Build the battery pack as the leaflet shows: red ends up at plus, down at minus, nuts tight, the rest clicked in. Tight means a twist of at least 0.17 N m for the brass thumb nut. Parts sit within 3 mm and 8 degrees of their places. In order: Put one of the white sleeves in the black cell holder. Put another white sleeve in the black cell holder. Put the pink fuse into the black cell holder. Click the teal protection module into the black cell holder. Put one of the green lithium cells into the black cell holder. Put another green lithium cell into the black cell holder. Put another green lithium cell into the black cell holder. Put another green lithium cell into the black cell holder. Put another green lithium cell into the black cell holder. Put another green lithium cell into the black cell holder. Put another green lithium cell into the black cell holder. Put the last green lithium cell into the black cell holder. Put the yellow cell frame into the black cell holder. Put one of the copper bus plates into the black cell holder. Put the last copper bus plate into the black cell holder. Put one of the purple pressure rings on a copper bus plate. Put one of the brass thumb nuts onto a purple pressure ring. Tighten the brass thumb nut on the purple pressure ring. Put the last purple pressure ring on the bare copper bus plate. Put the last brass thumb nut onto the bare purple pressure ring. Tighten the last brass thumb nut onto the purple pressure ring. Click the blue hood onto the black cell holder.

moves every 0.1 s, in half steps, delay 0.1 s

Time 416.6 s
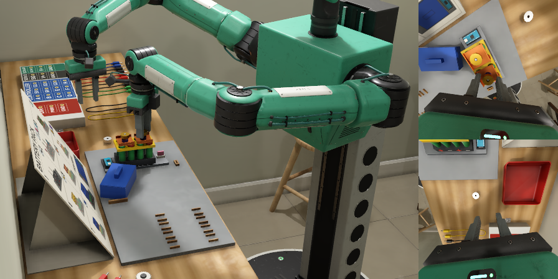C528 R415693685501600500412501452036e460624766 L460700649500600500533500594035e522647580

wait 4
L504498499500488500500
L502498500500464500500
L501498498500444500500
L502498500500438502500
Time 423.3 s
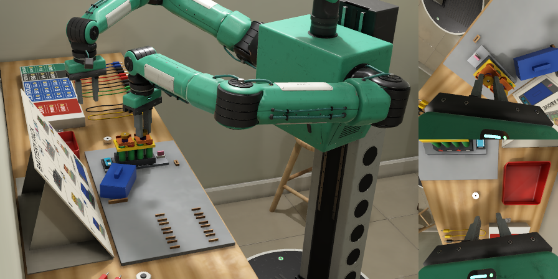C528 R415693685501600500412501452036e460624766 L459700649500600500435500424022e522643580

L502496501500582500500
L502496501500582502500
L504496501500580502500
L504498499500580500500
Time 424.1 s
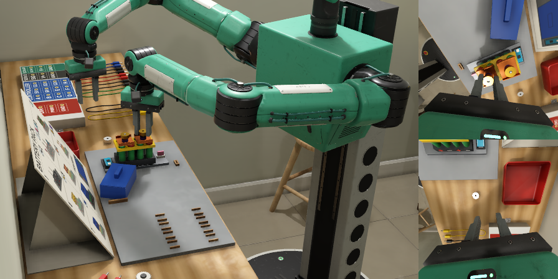C528 R415693685501600500412501452036e460624766 L459700649500600500405500533022e522645580

L504496499500580500500
L504496499500580500500
L504496499500582500500
L504496499500580500500
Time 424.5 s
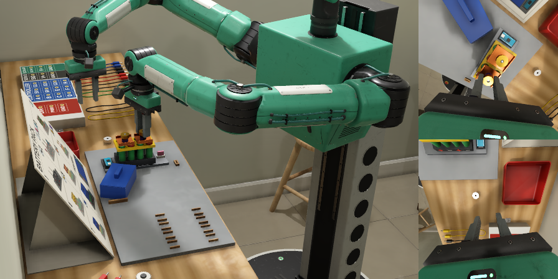C528 R415693685501600500412501452036e460624766 L459700649500600500440500580022e522646580

L504496499500580500500
L504496499500582500500
L504496499500582500500
L504496499500580500500
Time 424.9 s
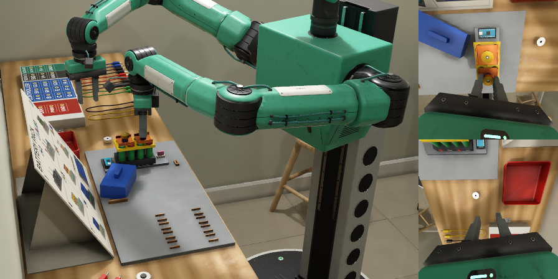C528 R415693685501600500412501452036e460624766 L459700649500600500496500600022e522646580

L504496499500564500500
L504496499500534500500
hold
hold
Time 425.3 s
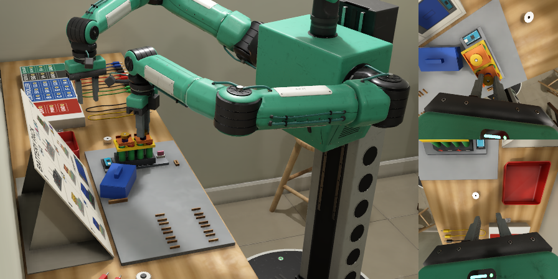C528 R415693685501600500412501452036e460624766 L459700649500600500533500594022e522647580

L504498499500500500514
L504498499500500500513
hold
hold
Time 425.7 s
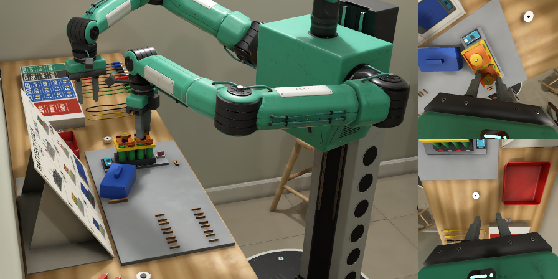C528 R415692685501600500412501452036e460624766 L460700649500600500533500594035e522647580

hold
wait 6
L502498500500488500500
L502498500500464500500
L504498499500446500500
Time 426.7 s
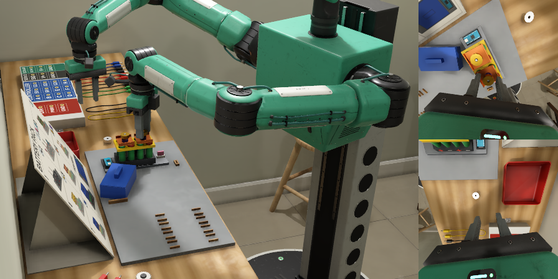C528 R415693685501600500412501452036e460624766 L459700649500600500530500595035e522647580

L504498501500438502500
L502498500500436502500
L502496500500438500500
L502496500500438500500
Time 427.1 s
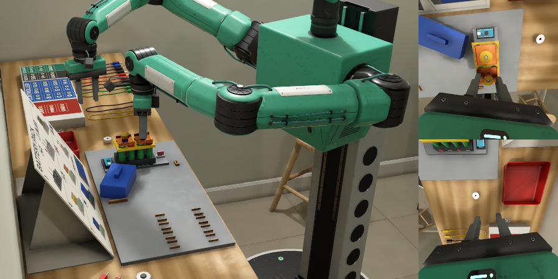C528 R415693685501600500412501452036e460624766 L459700649500600500487500599035e522646580

L504498501500438500500
L504498499500438500500
L504498499500438500500
L504498499500438500500
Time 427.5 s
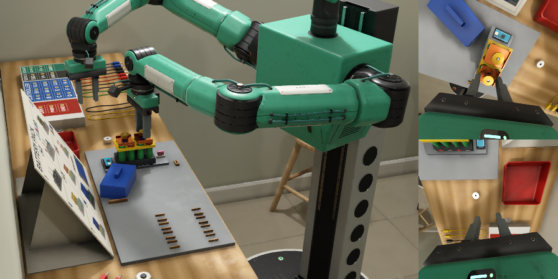C528 R415693685501600500412501452036e460624766 L459700649500600500444500583035e522646580

L504498499500436502500
L502498500500438502500
L502498500500438500500
L502498500500438500500
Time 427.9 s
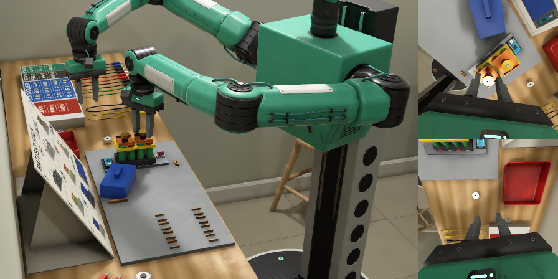C528 R415693685501600500412501452036e460624766 L459700649500600500413500549035e522645580

L504498499500438500500
L504498499500438500500
L504498499500436500500
L502498501500436502500
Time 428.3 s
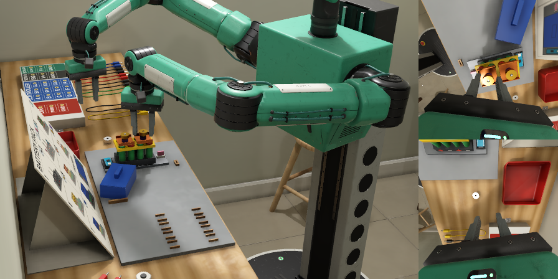C528 R415693685501600500412501452036e460624766 L459700649500600500400500505035e522644580

L502498501500438502500
L504498499500438500500
L504498499502438500500
L502498500500436500500
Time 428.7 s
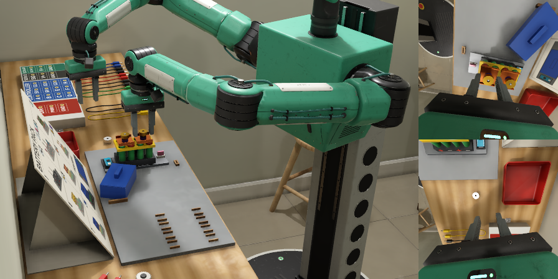C528 R415693685501600500412501452036e460624766 L459700649500600500409500460035e522643580

L502498500500438500500
L504498499500438500500
L504498499500438502500
L504496499500438502500
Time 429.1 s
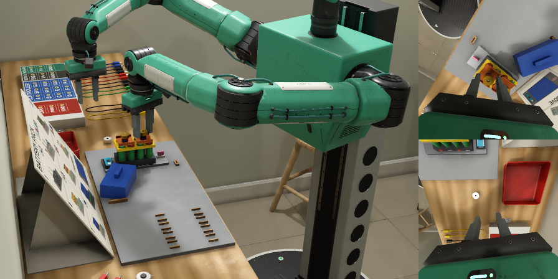C528 R415693685501600500412501452036e460624766 L459700649500600500437500423035e522643580

L504496499500450500500
L502498500500474500500
L502498500500492500500
hold
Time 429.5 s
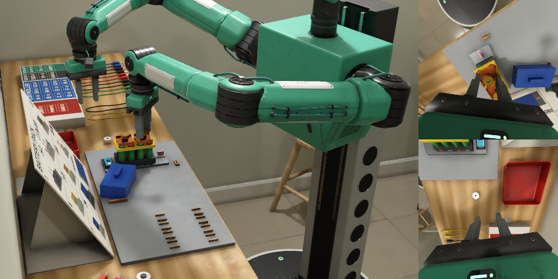C528 R415693685501600500412501452036e460624766 L460700649500600500467500406035e522642580

hold
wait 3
L502498501500500500496
hold
L504498499500500500496
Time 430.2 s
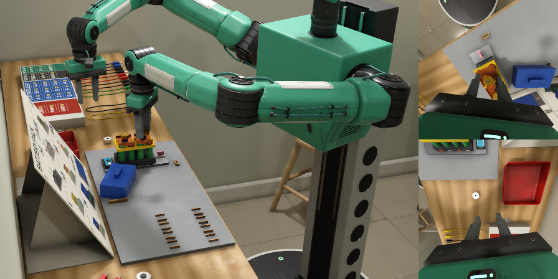C528 R415693685501600500412501452036e460624766 L459700649500600500467500406031e522641580

hold
L504498499500500500496
hold
L502498500500500500496
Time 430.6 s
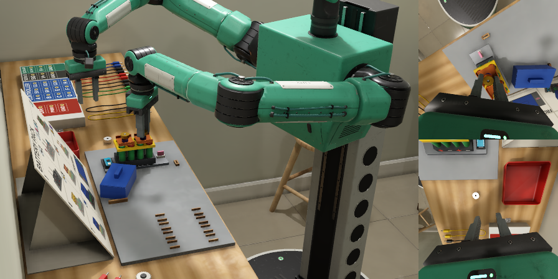C528 R415693685501600500412501452036e460624766 L460700649500600500467500406023e522641580

hold
L502498500500500502496
hold
hold
hold
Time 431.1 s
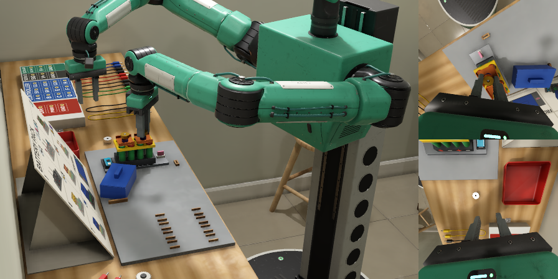C528 R415693685501600500412501452036e460624766 L460700649500600500467500406022e522642580

hold
L502498500500500500500
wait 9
L504498499500516500500
L504498499500546500500
L504498499500570500500
L504498499500580500500
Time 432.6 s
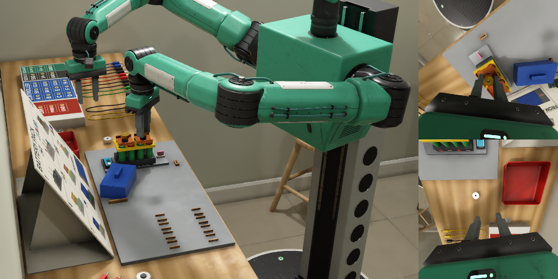C528 R415693685501600500412501452036e460624766 L460700649500600500453500412022e522642580

L502498500500580500500
L502498500500580500500
L502498500500580502500
L502498500500582502500
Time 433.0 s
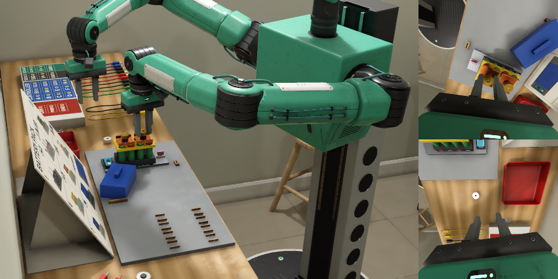C528 R415692685501600500412501452036e460624766 L459700649500600500412500453022e522643580

L502498500500582500500
L502498500500580500500
L502498500500580500500
L504498499500582500500
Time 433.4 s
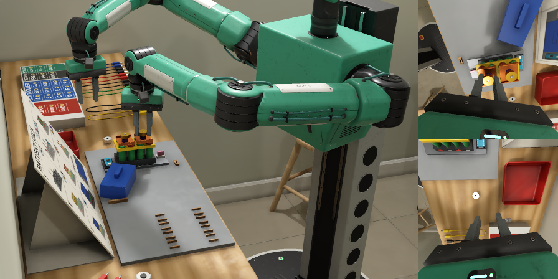C528 R415692685501600500412501452036e460624766 L459700649500600500401500511022e522644580

L504498499500580502500
L504498501500580500500
L504498501500580500500
L504498501500582500500
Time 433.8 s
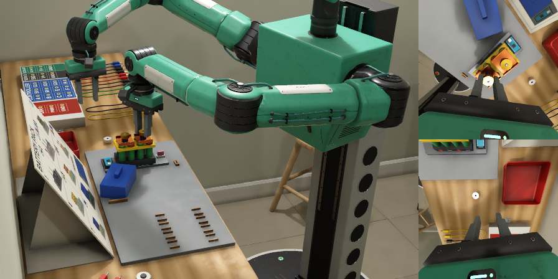C528 R415693685501600500412501452036e460624766 L459700649500600500424500565022e522645580

L504498499500582500500
L504498499500582500500
L504498499500580500500
L502498500500580500500
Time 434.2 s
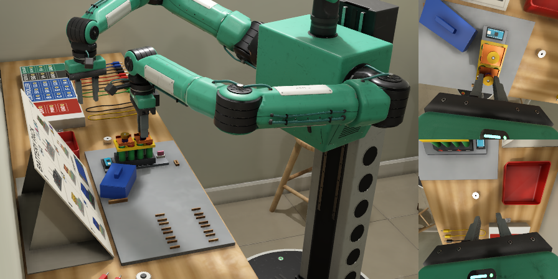C528 R415693685501600500412501452036e460624766 L459700649500600500474500597022e522646580

L502498500500580500500
L502498500500566502500
L502498500500536500500
hold
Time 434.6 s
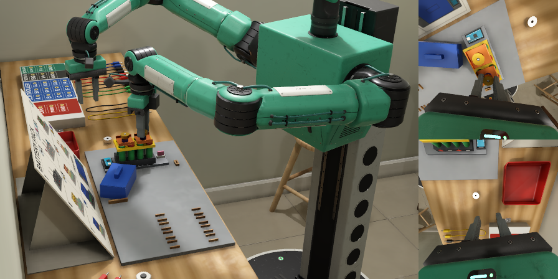C528 R415692685501600500412501452036e460624766 L459700649500600500529500596022e522647580

hold
L502498500500500500514
L502498500500500500513
hold
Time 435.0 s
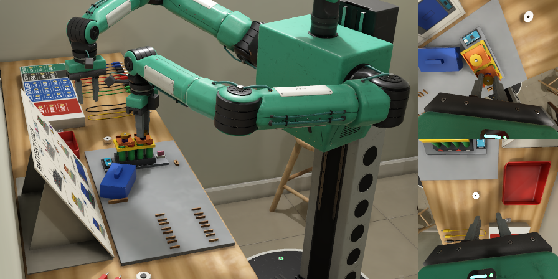C528 R415693685501600500412501452036e460624766 L459700649500600500533500594026e522647580

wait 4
L504498499
hold
hold
hold
L502498500500488500500
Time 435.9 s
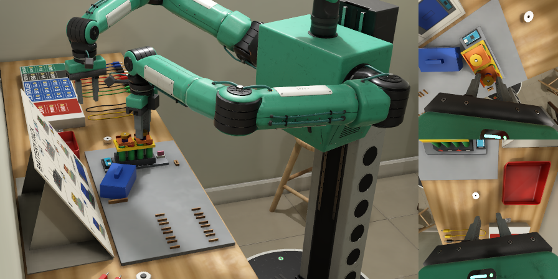C528 R415693685501600500412501452036e460624766 L459700649500600500533500594035e522647580

L504498499500464500500
L504498501500446500500
L504498501500438500500
L504498499500438500500
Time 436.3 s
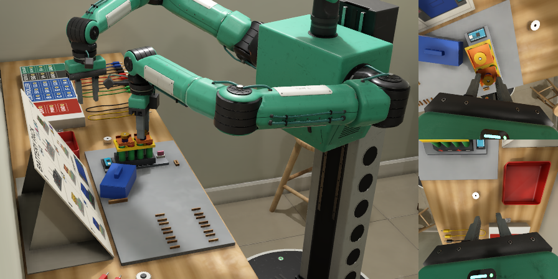C528 R415693685501600500412501452036e460624766 L459700649501600500511500599035e522647580

L504498499500436502500
L502498500500436502500
L502498500500438500500
L502498500500438500500
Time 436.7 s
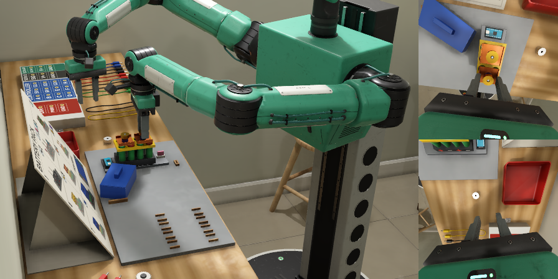C528 R415693685501600500412501452036e460624766 L459700649500600500465500594035e522646580

L502498500500438500500
L504498499500438500500
L504498499500438500500
L504498499500438500500
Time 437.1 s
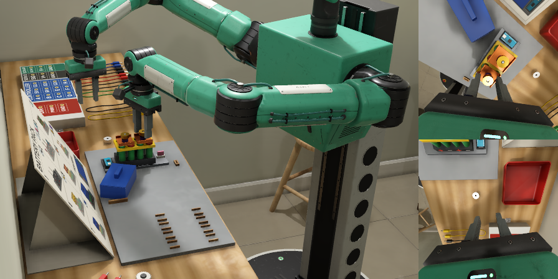C528 R415693685501600500412501452036e460624766 L459700649500600500427500568035e522645580

L504496499500436502500
L504496499500438502500
L502498500500438500500
L502498500500436500500
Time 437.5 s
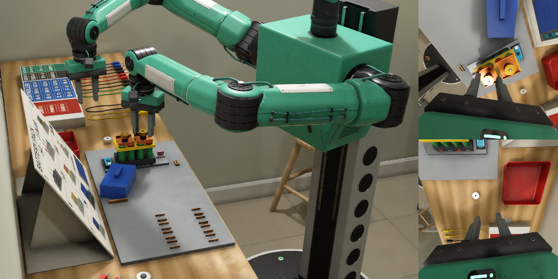C528 R415693685501600500412501452036e460624766 L460700649500600500404499528035e522644580

L502498500500438500500
L502498500500438500500
L504498501500438500500
L504498501500438502500
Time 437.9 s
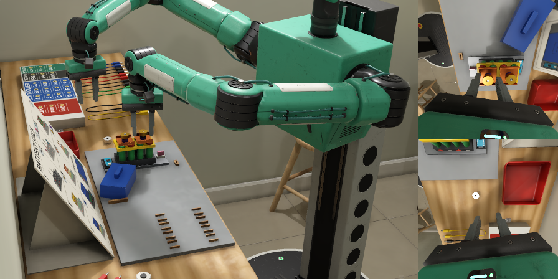C528 R415693685501600500412501452036e460624766 L459700649500600500402500482035e522643580

L502498500500438502500
L501498498500438500500
L504498499500438500500
L504498499500438500500
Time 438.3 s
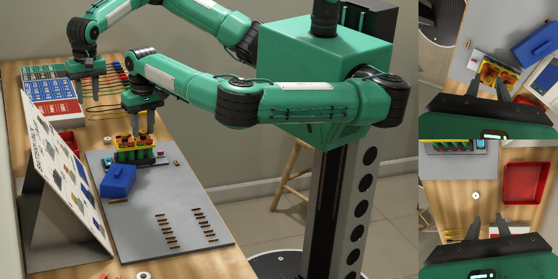C528 R415693685501600500412501452036e460624766 L459700649500600500420500440035e522642580

L502498500500436500500
L502498500500438500500
L504498499500450502500
L504498499500474502500
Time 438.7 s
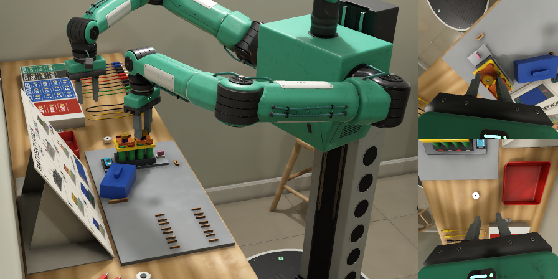C528 R415693685501600500412501452036e460624766 L459700649500600500456500410035e522641581

hold
hold
hold
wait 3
L502498501500500500496
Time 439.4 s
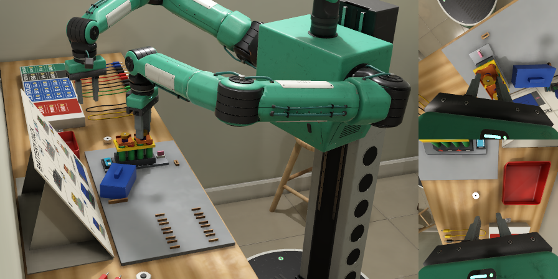C528 R415693685501600500412501452036e460624766 L459700649499600500467500406035e523641580

hold
L504498499500500500496
hold
L504498499500500500496
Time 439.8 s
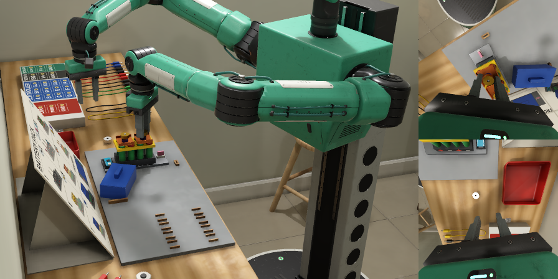C528 R415693685501600500412501452036e460624766 L459700649499600500467500406028e522641580

hold
L502498500500500500496
hold
L502498500500500500496
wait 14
L504498499500516502500
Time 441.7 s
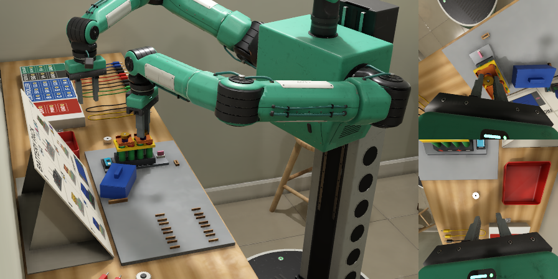C528 R415693685501600500412501452036e460624766 L459700649500600500467500406022e522641580

L504498499500546502500
L504498499500570500500
L504498499500580500500
L504498499500582500500
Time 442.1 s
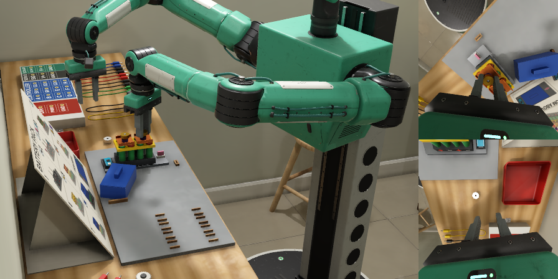C528 R415693685501600500412501452036e460624766 L459700649499600500441500419022e523642580

L504498499500580500500
L504498499500580500500
L504498499500580500500
L504498499500580500500
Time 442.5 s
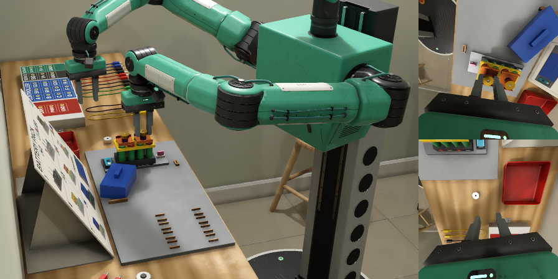C528 R415693685501600500412501452036e460624766 L459700649499600501406500467022e522643580

L504498499500580500500
L502498500500582500500
L502498500498582500500
L504498499498582500500
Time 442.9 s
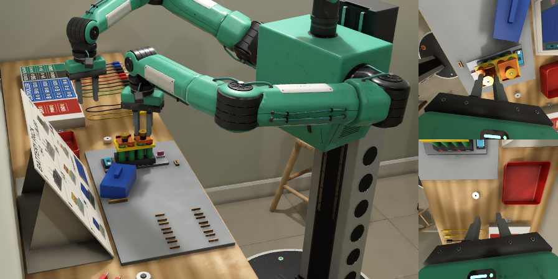C528 R415693685501600500412501452036e460624766 L459700649500600501403500526022e522645580

L504498499500580500500
L504498499500580500500
L502498500500580500500
L502498500500582500500
